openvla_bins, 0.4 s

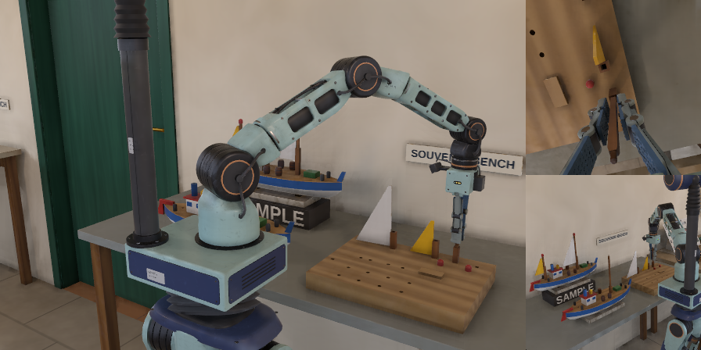R 515 156 1414, 1 96 26, 58 -22 79, 15. Base. Camera 609, -1 -96 -26

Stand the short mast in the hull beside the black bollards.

128 128 128 128 128 128 0 128 128 128
